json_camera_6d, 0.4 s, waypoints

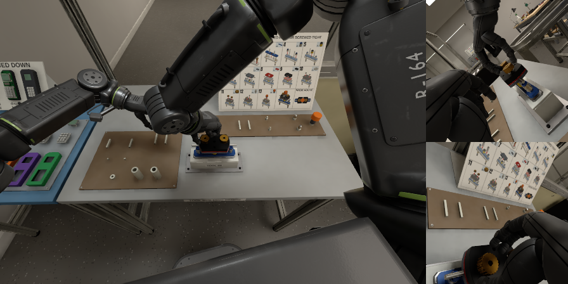R -24 -16 495, 0 59 81, 69 -58 42, 38, tips 12 14 104, 20 65 105, 5 65 105, -8 34 54, -18 32 49. L -164 -54 539, 43 58 69, -90 16 42, 46, tips 12 1 103, 13 -79 103, 5 -36 62, -8 -33 55, -18 -32 50. Base. Head -13 53. Camera 535, 0 -59 -80
{"right": {"position": [-0.024, -0.016, 0.495], "rotation": [-0.720, -0.560, 0.411, 0.694, -0.581, 0.424], "gripper": 0.038, "thumb": [0.012, 0.014, 0.104], "index": [0.020, 0.065, 0.105], "middle": [0.005, 0.065, 0.105], "ring": [-0.008, 0.034, 0.054], "little": [-0.018, 0.032, 0.049]}, "left": {"position": [-0.164, -0.054, 0.539], "rotation": [-0.135, 0.797, -0.589, -0.895, 0.157, 0.417], "gripper": 0.046, "thumb": [0.012, 0.001, 0.103], "index": [0.013, -0.079, 0.103], "middle": [0.005, -0.036, 0.062], "ring": [-0.008, -0.033, 0.055], "little": [-0.018, -0.032, 0.050]}, "base": [0.000, 0.000, 0.000], "head": [-0.228, 0.931]}

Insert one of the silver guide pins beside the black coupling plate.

{"right": {"position": [-0.025, -0.024, 0.484], "rotation": [-0.720, -0.559, 0.411, 0.694, -0.582, 0.424], "gripper": 0.039, "thumb": [0.011, 0.013, 0.104], "index": [0.020, 0.065, 0.105], "middle": [0.005, 0.065, 0.105], "ring": [-0.008, 0.034, 0.055], "little": [-0.018, 0.033, 0.049]}, "left": {"position": [-0.165, -0.054, 0.539], "rotation": [-0.134, 0.797, -0.589, -0.896, 0.157, 0.416], "gripper": 0.046, "thumb": [0.012, 0.001, 0.102], "index": [0.013, -0.079, 0.103], "middle": [0.005, -0.036, 0.062], "ring": [-0.008, -0.033, 0.054], "little": [-0.018, -0.032, 0.050]}, "base": [0.000, 0.000, 0.000], "head": [-0.227, 0.930]}
